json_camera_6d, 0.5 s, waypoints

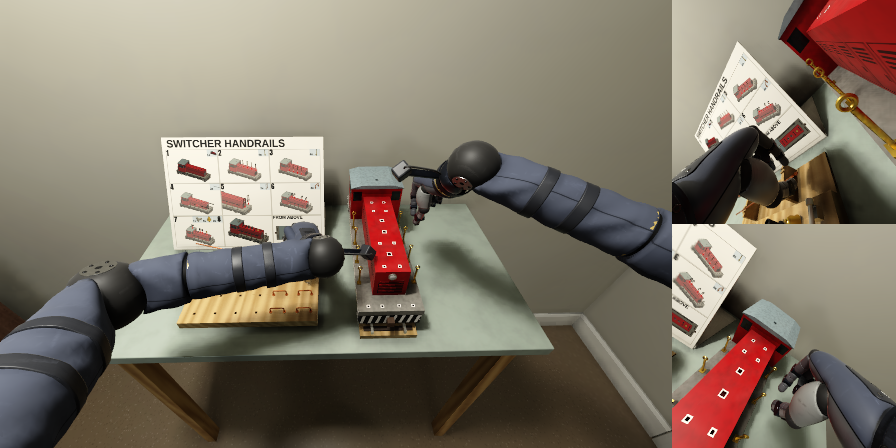R 179 -20 636, -5 72 69, -2 -69 72, 4, tips 15 32 125, 16 60 125, 6 43 74, -10 40 66, -21 39 59. L -83 70 700, -30 53 79, 17 85 -50, 10, tips 15 -29 125, 15 -64 125, 6 -43 75, -10 -40 66, -21 -39 60. Base. Camera 1374, 0 -76 -65
{"right": {"position": [0.179, -0.020, 0.636], "rotation": [-0.998, -0.024, -0.051, -0.020, -0.692, 0.721], "gripper": 0.004, "thumb": [0.015, 0.032, 0.125], "index": [0.016, 0.060, 0.125], "middle": [0.006, 0.043, 0.074], "ring": [-0.010, 0.040, 0.066], "little": [-0.021, 0.039, 0.059]}, "left": {"position": [-0.083, 0.070, 0.700], "rotation": [0.939, 0.018, 0.344, 0.168, 0.849, -0.501], "gripper": 0.010, "thumb": [0.015, -0.029, 0.125], "index": [0.015, -0.064, 0.125], "middle": [0.006, -0.043, 0.075], "ring": [-0.010, -0.040, 0.066], "little": [-0.021, -0.039, 0.060]}, "base": [0.000, 0.000, 0.000]}

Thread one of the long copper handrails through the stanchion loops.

{"right": {"position": [0.179, -0.020, 0.636], "rotation": [-0.998, -0.024, -0.051, -0.021, -0.692, 0.721], "gripper": 0.004, "thumb": [0.015, 0.032, 0.124], "index": [0.015, 0.060, 0.125], "middle": [0.006, 0.044, 0.074], "ring": [-0.010, 0.040, 0.067], "little": [-0.021, 0.039, 0.059]}, "left": {"position": [-0.086, 0.071, 0.704], "rotation": [0.971, -0.045, 0.237, 0.173, 0.816, -0.552], "gripper": 0.009, "thumb": [0.015, -0.029, 0.125], "index": [0.015, -0.064, 0.126], "middle": [0.006, -0.043, 0.075], "ring": [-0.010, -0.040, 0.065], "little": [-0.022, -0.039, 0.060]}, "base": [0.000, 0.000, 0.000]}
